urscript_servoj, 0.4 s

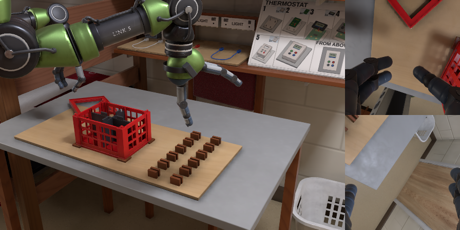R joints 11 10 95 0 -108 0, 591 -319 279, 59 -11 -80, 79 -15 60, 126, tips 0 -75 146, 12 74 147, -12 74 147. L joints 13 -9 100 27 -81 112, 402 269 168, -14 14 -98, 59 -78 -19, 29, tips 0 24 146, 12 -22 146, -12 -22 147. Torso joints 829. Base. Camera 94 -1011 626, 45 79 -41, 87 -50 -1
servoj([0.1921, 0.1713, 1.6645, 0.0027, -1.8895, -0.0014]) # right
rq_move(0) # right
set_thumb([0.000, -0.075, 0.146]) # right
set_index([0.012, 0.074, 0.147]) # right
set_middle([-0.012, 0.074, 0.147]) # right
servoj([0.2305, -0.1642, 1.7491, 0.4731, -1.4071, 1.9613]) # left
rq_move(196) # left
set_thumb([0.000, 0.024, 0.146]) # left
set_index([0.012, -0.022, 0.146]) # left
set_middle([-0.012, -0.022, 0.147]) # left
set_torso([0.829])
set_base([0.000, 0.000, 0.0000])

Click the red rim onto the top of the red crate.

servoj([0.1913, 0.1722, 1.6632, 0.0024, -1.8892, -0.0007]) # right
servoj([0.3756, -0.0189, 1.5953, 0.4444, -1.2231, 2.2690]) # left
rq_move(62) # left
set_thumb([0.000, 0.061, 0.146]) # left
set_index([0.012, -0.060, 0.147]) # left
set_middle([-0.012, -0.060, 0.147]) # left
